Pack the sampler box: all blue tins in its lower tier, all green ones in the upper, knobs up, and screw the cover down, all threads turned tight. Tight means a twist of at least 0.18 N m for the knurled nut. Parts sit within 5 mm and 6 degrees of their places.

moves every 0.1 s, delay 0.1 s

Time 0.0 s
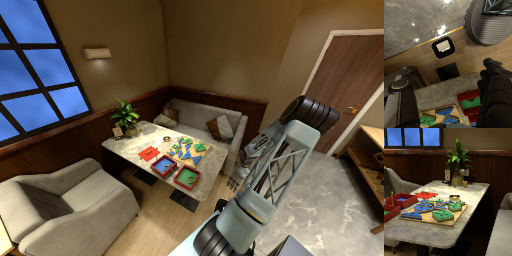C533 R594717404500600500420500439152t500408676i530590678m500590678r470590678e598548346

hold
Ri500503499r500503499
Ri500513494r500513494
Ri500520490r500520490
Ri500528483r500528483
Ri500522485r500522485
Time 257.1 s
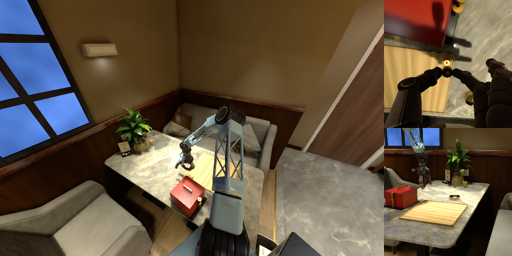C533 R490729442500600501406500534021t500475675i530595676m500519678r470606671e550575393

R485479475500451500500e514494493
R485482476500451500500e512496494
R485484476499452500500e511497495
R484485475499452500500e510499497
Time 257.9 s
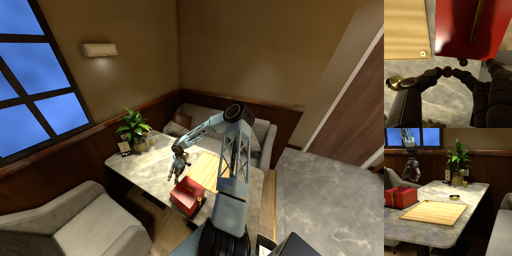C533 R478716421500600500452500412021t500475675i530595676m500519678r470606671e560571389

R486501477500454500500e502509504
R487509480499458500500e499514507
R489518486499470500500e496517510
R494524492500484500500e494519511
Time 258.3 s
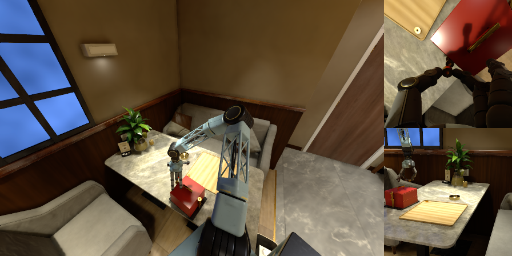C533 R473717412500600500514500401021t500475675i530595676m500519678r470606671e560574391

R498520497500494500500
R499512499
R500505500
hold
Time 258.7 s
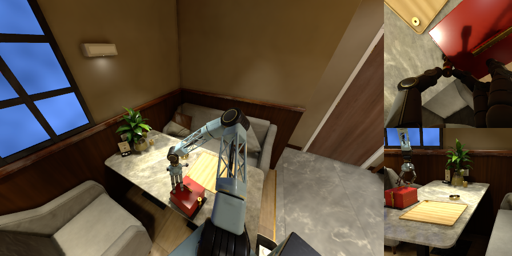C533 R472724411500600500523500403021t500475675i530595676m500519678r470606671e558580394

R501501501
hold
R500500500
hold
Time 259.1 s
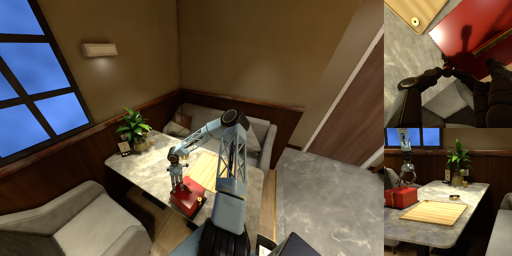C533 R472725411500600500523500403021t500475675i530595676m500519678r470606671e558581394

hold
hold
R501500499
R501500498
hold
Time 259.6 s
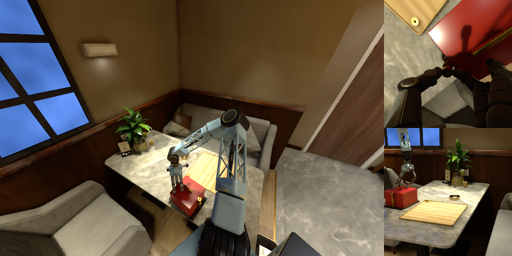C533 R472725411500600500523500403021t500475675i530595676m500519678r470606671e558581394

hold
R500500500
R500500501
hold
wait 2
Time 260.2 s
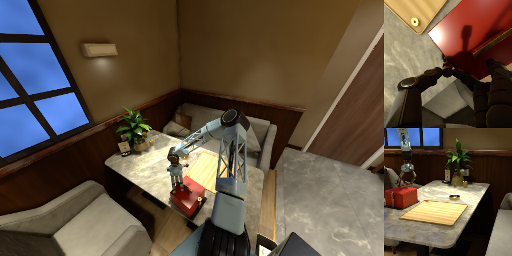C533 R472725411500600500523500403021t500475675i530595676m500519678r470606671e558581394

R500501500
R500503500
R500503500500503500500
R500502500500506500500
R499501500500508500500
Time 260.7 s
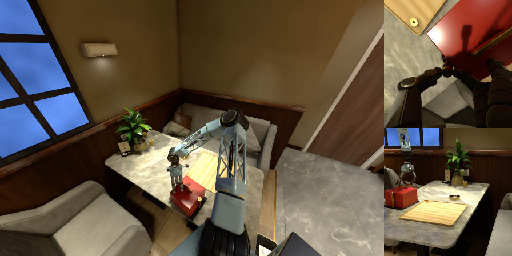C533 R472726411500600500520500402021t500475675i530595676m500519678r470606671e558581394

R499501499500509500500
R500501499500510500500e500500500
R501501498500511500500
R502501499500512500500
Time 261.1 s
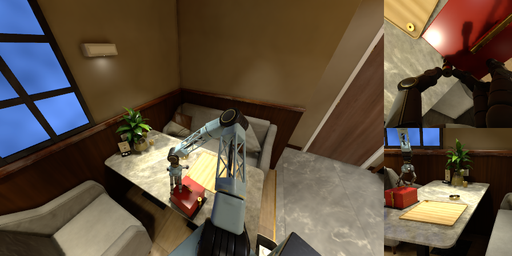C533 R472726411500600500506500400021t500475675i530595676m500519678r470606671e557580395

R502501501500512500500
R500501501500512500500
R499501501500512500500e499500501
R499501500500511500500
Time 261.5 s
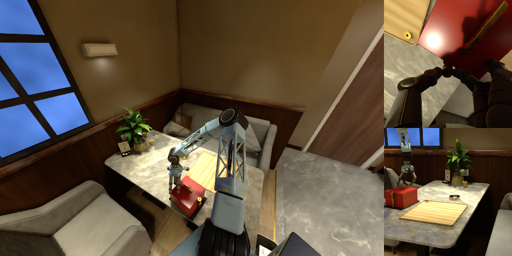C533 R472727411500600500489500401021t500475675i530595676m500519678r470606671e556580394

R499502499500509500500
R499501499500505500500
R500500499500502500500
hold
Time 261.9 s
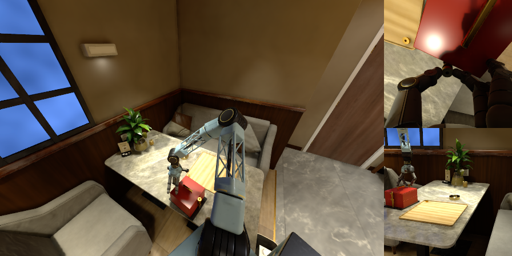C533 R472728410500600500478500402021t500475675i530595676m500519678r470606671e555580395

hold
R500502500
R500503500
R500503500500503500500
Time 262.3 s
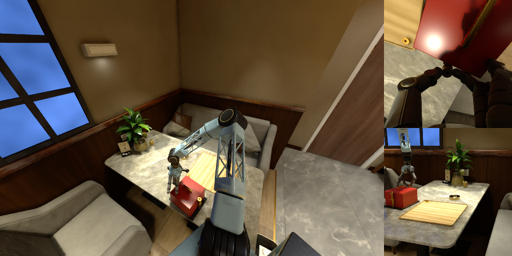C533 R472728410500600500478500402021t500475675i530595676m500519678r470606671e555580395

R500502499500508500500
R500501499500522500500e496498500
R499501499500535500500
R499502499500543500500e470475494
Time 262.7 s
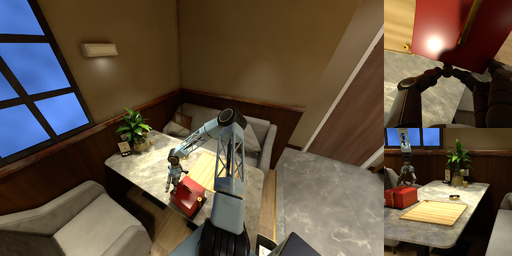C533 R472729410500600500458500409020t500475675i530595676m500519677r470606671e554579395

R499501499500545500500e455464490
R499500500500546500500
R500500500500546500500
R500501500499546500500
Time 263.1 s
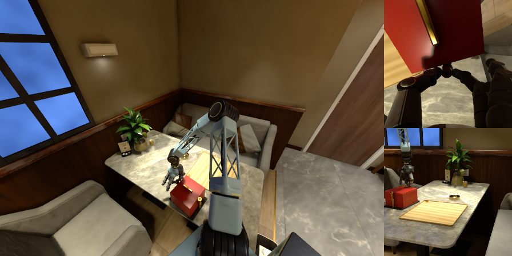C532 R472728411500600500412500453020t500474676i530595676m500518677r470606671e541568392

R500501500499546500500e481489496
R500501500500547500500
R500501500500548500500e478489494
R500500499500548500500
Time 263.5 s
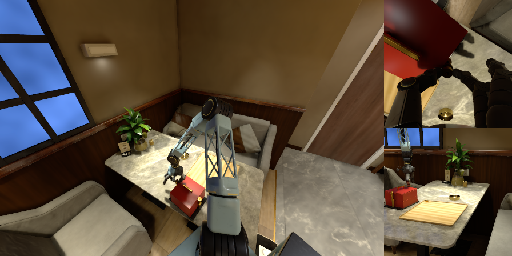C533 R471729411500600500402500517020t500475675i530595676m500519677r470606671e532563389

R500500499500549500500e478489493
R500500499500550500500
R500501499500551500500
R500501499500553500500
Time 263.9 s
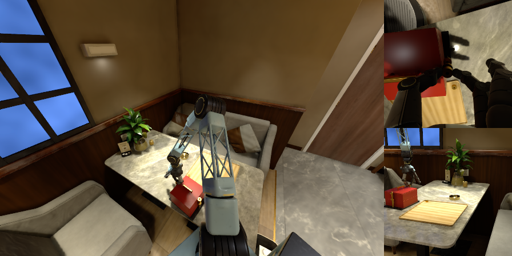C533 R471729411500600500437499577020t500475675i530595676m500519677r470606671e523558386

R501500499499554500500
R501500499499555500500e473493491
R500500499500556500500e473494491
R500501499500556499500
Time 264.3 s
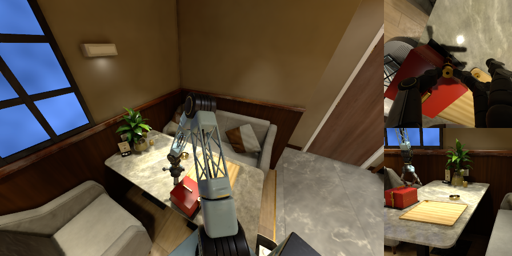C533 R472729412499600500510500600020t500476675i530595676m500520677r470606671e511554382

R500501499500556500500
R500501499500557500500
R501500498500557500500
R500500499500556500500e478498491
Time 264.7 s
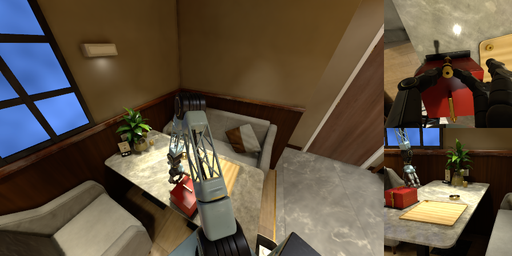C533 R472729412500600500579500561020t500476675i530595676m500520677r470606671e500552378

R500500499500553500500t500506498i500499500m500489497r500501499
R500500499500534500500t500502499i500499500m500496499
R500500499500513500500t500499500i500501500m500501500r500501500
Ri500501500
